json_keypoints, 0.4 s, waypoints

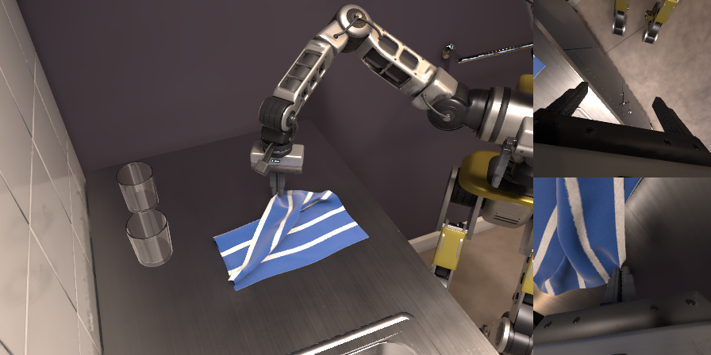R 337 -537 924, 1 0 -100, 27 -96 1, 3. L 337 -54 1102, 0 0 -100, 0 100 0, 110. Camera 1040 -223 1637, -68 -33 -66, -41 91 -3
{"right": {"points": [336.1, -536.5, 1043.6, 333.8, -525.7, 923.6, 340.1, -548.3, 923.7]}, "left": {"points": [336.8, -54.4, 1221.5, 336.8, 10.5, 1101.5, 336.8, -119.5, 1101.5]}}

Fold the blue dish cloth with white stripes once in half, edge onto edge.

{"right": {"points": [338.0, -528.8, 1046.7, 334.8, -517.4, 926.6, 341.0, -542.2, 926.8]}, "left": {"points": [337.0, -54.7, 1221.5, 337.0, 10.3, 1101.5, 337.0, -119.7, 1101.5]}}
